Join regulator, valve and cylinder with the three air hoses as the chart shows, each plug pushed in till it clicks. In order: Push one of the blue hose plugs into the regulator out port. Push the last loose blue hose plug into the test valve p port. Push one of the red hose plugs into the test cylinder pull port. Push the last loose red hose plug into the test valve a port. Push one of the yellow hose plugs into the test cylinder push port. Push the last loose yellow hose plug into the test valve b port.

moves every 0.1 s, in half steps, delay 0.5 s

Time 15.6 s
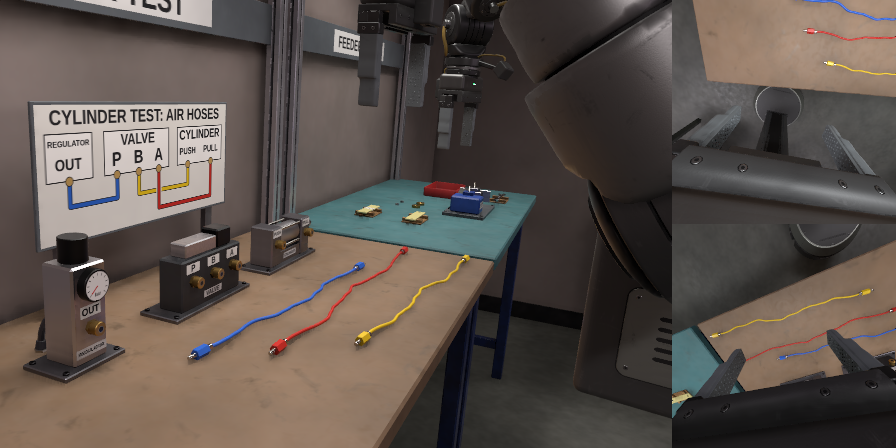C513 R559525530500600500447500415110e619443507 L517505423501600500553500585110e503437360

hold
B500500505
B500500517
B500500534
R495500497 L496500495 B500500549
R494498495 B500500559
B500500566
B500500567
R501500499 B500500565
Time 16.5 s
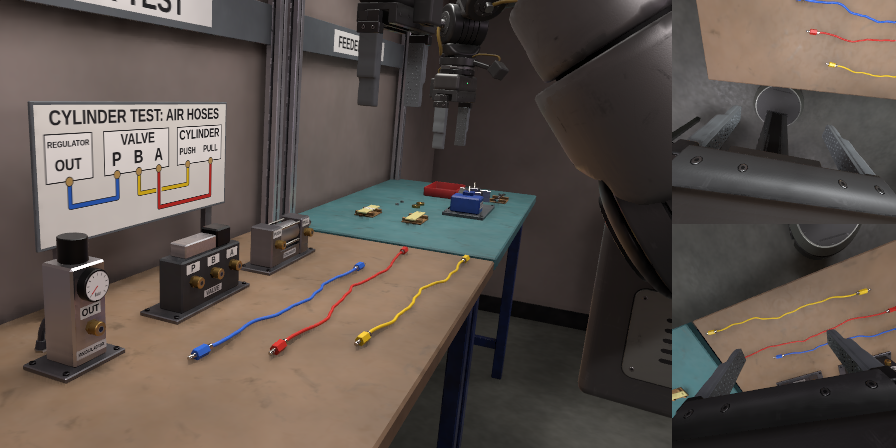C513 R555525529500600500450500413110e616443507 L516505420500600500550500586110e504437358

B500500558
B500500546
R501500502 B500500531
R502500503 B500500514
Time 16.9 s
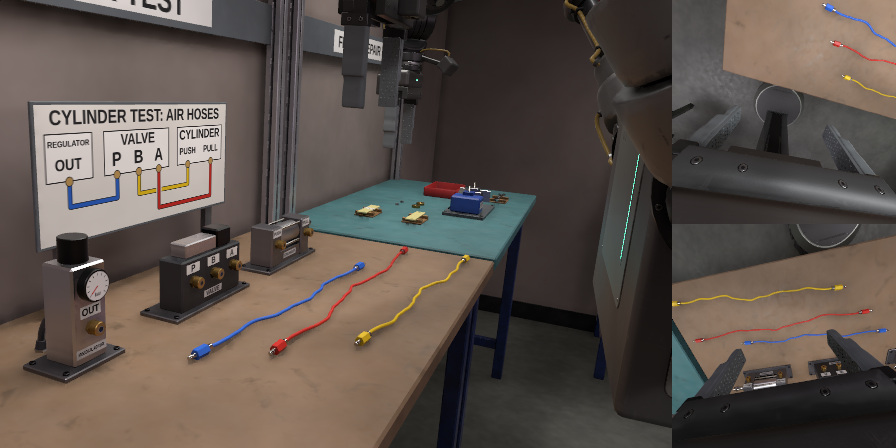C513 R527525517500600500467500406110e594443508 L509505403501600500534499594110e508437341

R506500505 L503500505
hold
hold
hold
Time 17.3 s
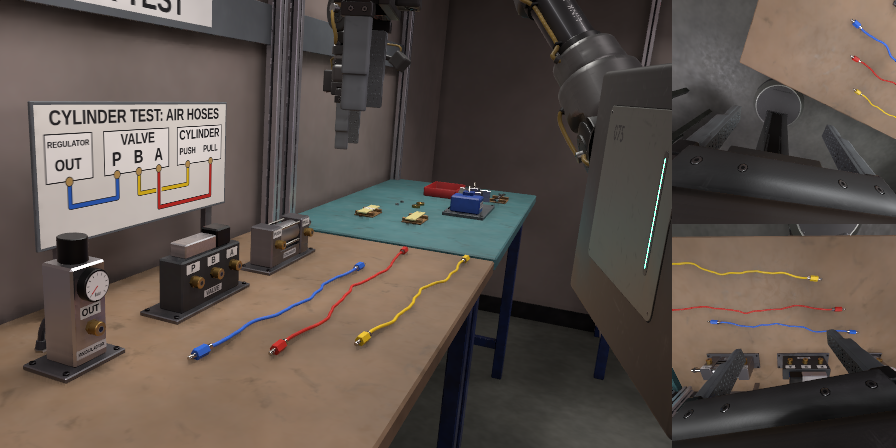C513 R505525502500600500483500401110e568443503 L506505386501600501517499598110e517437323

hold
hold
hold
L501498502
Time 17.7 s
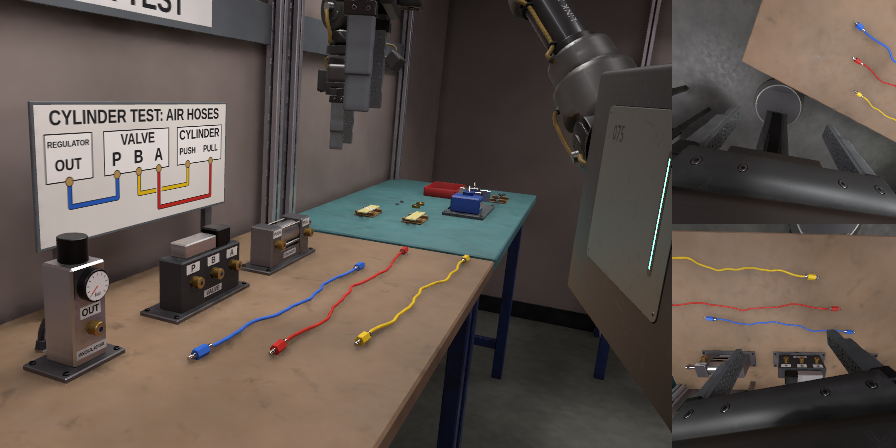C513 R505525502500600500484500401110e568443503 L507505387500600500517500599110e518437323

hold
hold
hold
R502498503
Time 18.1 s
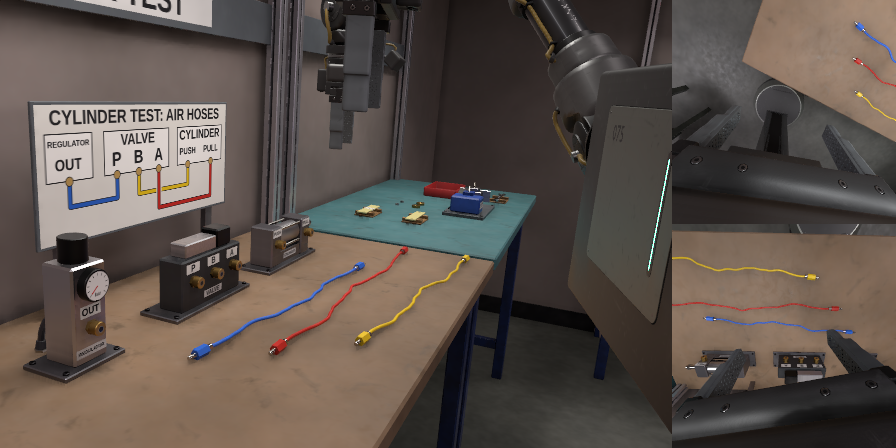C513 R505525502500600500484500401110e568443504 L506505386501600500517499599110e518437323

R508498509498500501500
R514498517498498504500
R521498524498498504500
R528498531496498505500
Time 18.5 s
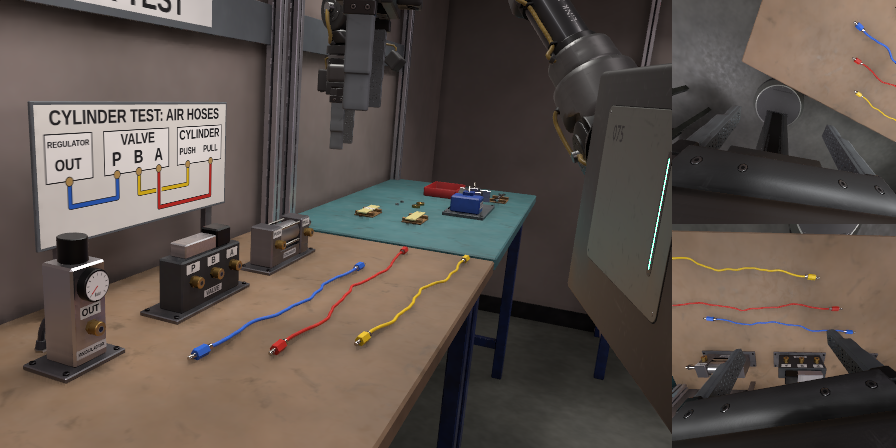C513 R505525502500600500484500401110e568443504 L506505387500600500517500599110e518437323

R535500537494496506500
R540502538493494507500
R547506541493494507500e562518531
R551512543491492508500e567524532
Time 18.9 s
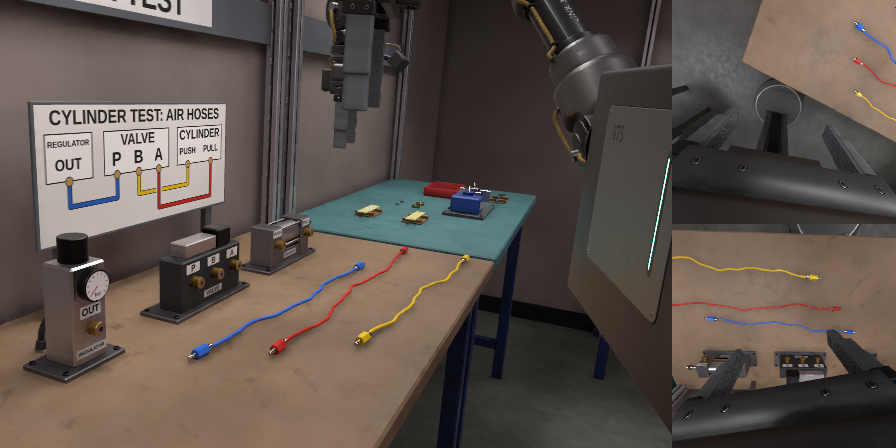C513 R507525505498600499484499401110e572444506 L506505387501600500517500599110e518437323

R553520539488488511500e571534537
R554530533486486512500
R554540526485484513500
R550550517483480514500
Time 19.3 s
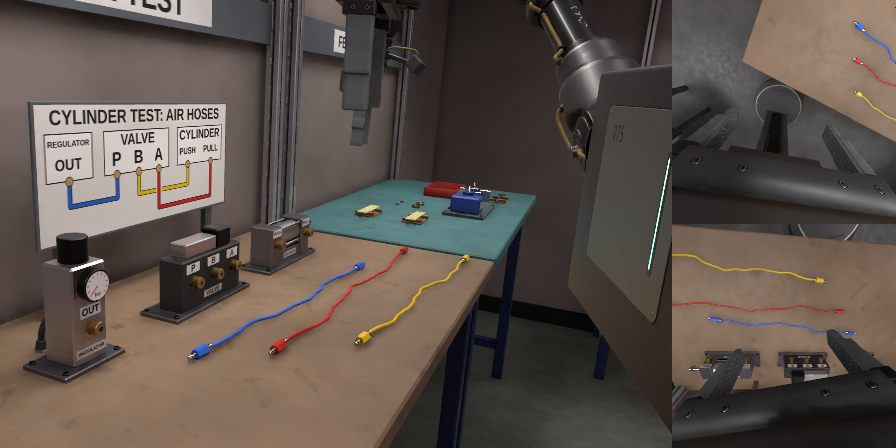C513 R515525513493600494488493401110e584447513 L506505387501600500517499599110e518437323

R544558504482476517500
R537566490481472518500
R525576473479466519500
R510584457479462522500e527610540
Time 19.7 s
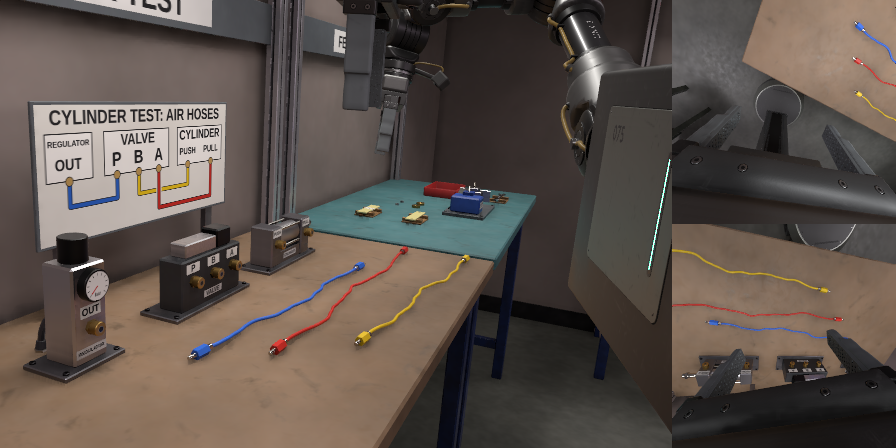C513 R525530520487598485497484401110e595454519 L506505387501600500517499599110e518437323

R493588437478460525500e511624538
R481588414477454527500e492632534
R468580396479448529500e467634530
R459568378478444532500
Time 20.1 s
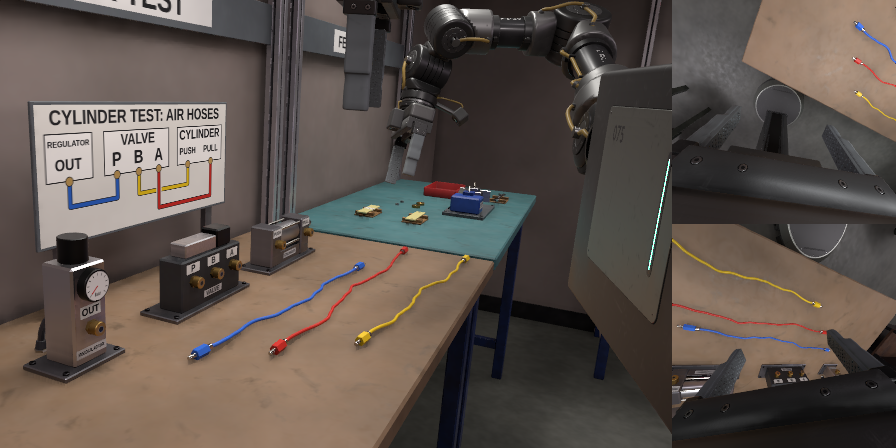C513 R534545519479591465522470407110e611476531 L506505387500600500517500599110e518437323

R453554363480438535500e424616513
R452540351484434537500e406604501
R453522341488430542500e386588492
R461512336490426543500e371574481
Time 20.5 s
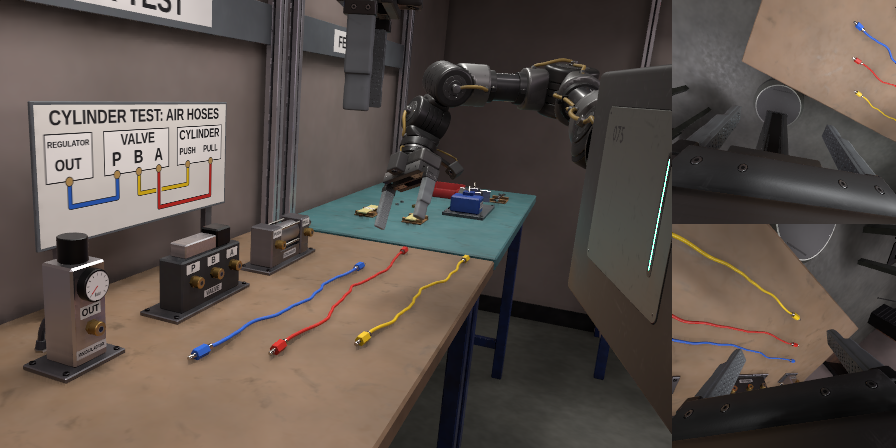C513 R532561506477581446552463423110e612496537 L506505387500600500517500599110e518437323

R473502339494424545500e360548472
R485494346497422546500e353526462
R497490357500422546500e355502453
R510490372503422544500e357478445
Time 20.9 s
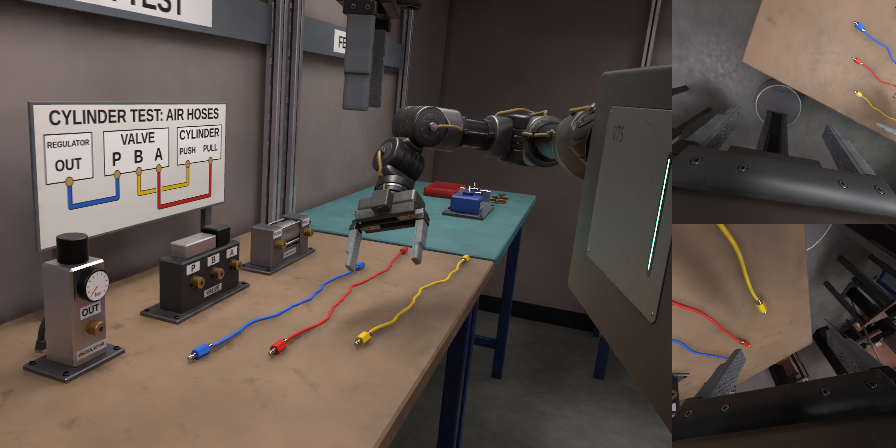C513 R522572472490566426591476466110e590525539 L506505387500600500517500599110e518437323

R520492387507420543500e363456436
R527496407511422541500e371442428
R531500424512424540500e384434421
R532504444516426538500e398422417
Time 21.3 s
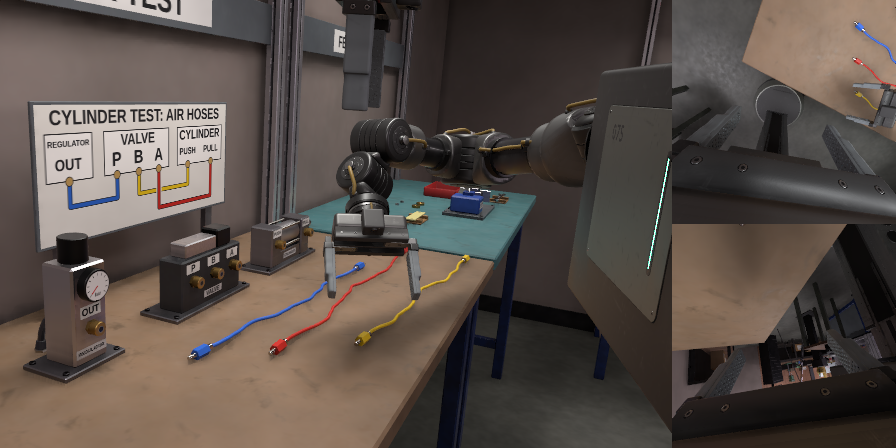C513 R519572440512564424597508522110e560532531 L506505387500600500517500599110e518437323

R530508465519430535500e412412417
R528512484521432531500e427404414
R521514498523436528500e440406415
R517512510524440525500e454408410
